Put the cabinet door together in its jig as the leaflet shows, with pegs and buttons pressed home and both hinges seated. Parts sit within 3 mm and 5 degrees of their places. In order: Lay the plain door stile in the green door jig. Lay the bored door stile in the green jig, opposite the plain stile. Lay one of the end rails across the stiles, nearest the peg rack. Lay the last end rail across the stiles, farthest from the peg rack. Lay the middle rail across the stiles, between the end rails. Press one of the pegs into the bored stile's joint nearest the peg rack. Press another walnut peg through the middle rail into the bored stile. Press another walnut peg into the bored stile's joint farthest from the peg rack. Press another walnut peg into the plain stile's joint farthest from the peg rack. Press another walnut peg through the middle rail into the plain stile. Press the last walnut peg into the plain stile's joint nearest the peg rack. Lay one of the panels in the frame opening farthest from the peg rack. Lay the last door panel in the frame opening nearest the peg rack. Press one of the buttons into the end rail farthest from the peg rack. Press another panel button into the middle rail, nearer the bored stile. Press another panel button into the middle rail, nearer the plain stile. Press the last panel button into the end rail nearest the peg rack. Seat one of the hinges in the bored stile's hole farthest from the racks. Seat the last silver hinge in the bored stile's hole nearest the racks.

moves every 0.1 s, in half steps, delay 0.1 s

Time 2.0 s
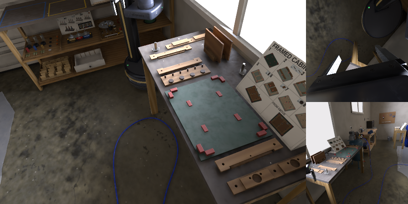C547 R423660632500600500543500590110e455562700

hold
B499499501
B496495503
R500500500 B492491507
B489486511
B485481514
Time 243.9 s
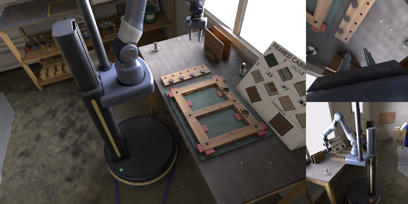C547 R552662519499600500403499525040e492555484

R549472514501468497500
R551472513502468499500
R552474510500470500500
R553474512500468500500
R553474512500468500500
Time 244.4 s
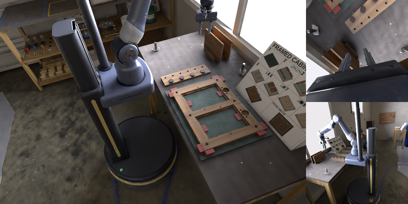C547 R564656522500600500400500498040e499559486

R553474512500470500500
R550474511501470497500
R537480509501476497500
R525484507500482500500
R514490504
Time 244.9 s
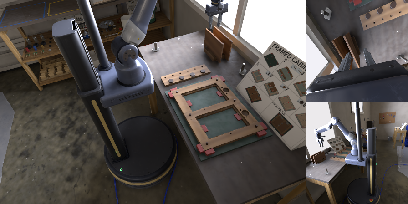C547 R577650525500600500404500472040e506565489

hold
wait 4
R497498499
hold
R497498499
hold
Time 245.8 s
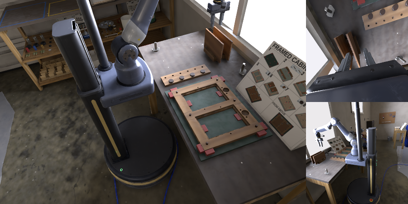C547 R578649526500600500405500470040e506565489

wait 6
R499510507
R502522520
R506536531
R506546536500498500500
R508550539
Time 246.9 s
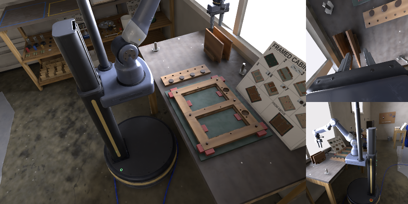C547 R579655531500600500405500470040e509570493

R510548538
R508552530502500499500
R504556523
R501558513
R498558505
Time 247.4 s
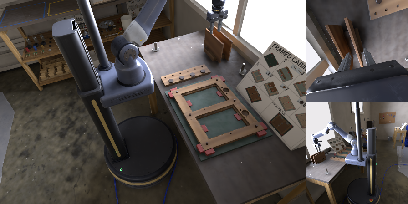C547 R581670540500600500405500469040e515579499

R498548501
R499532498
R499516498
hold
hold
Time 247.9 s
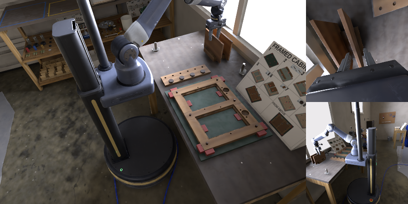C547 R581680540500600500405500469040e517582501

hold
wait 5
R499498498500500500460
hold
hold
hold
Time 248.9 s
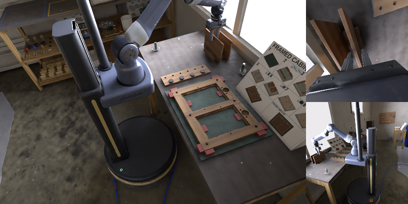C547 R581680540500600500405500469014e517582501

hold
hold
hold
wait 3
R499490498
R499478498
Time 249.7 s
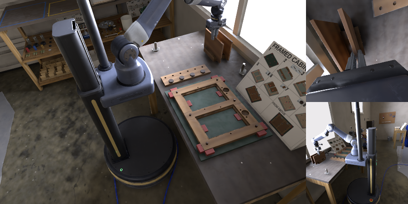C547 R581679540500600500405500469008e517582501

R501468497
R501464497
R501458497
R498454497
R494452494
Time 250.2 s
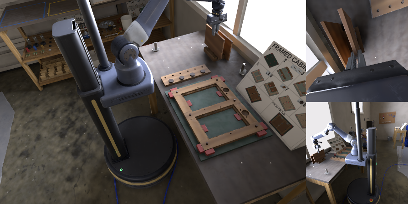C547 R581670540500600500405500469008e515578499

R489458488500502500500
R471468468500510500500
R454482448500520500500
R449490437500526500500
R452494435500526500500
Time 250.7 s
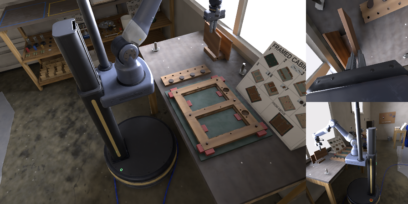C547 R572663529500600500401500484008e507567492

R459496431498526497500
R464498428496526493500
R470498427496524489500
R476500429495524487500
R477502426494524485500
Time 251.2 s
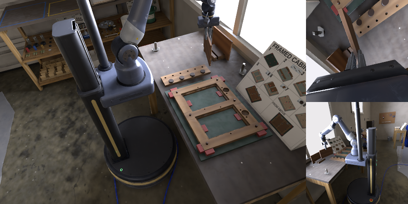C547 R563663510510599496401510508008e496557483

R478504425494524485500
R478502425493524483500
R478502425491526484500
R479502427492524486500
R481502426494524485500
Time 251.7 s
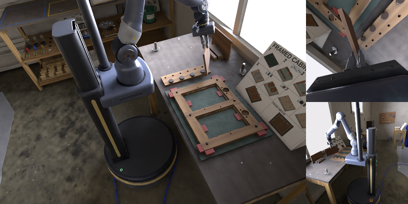C547 R558665490522597486408525529008e488551476

R480502424493524483500
R478502425493524483500
R477500426494524485500
R476500424494526485500
R476502424493526483500
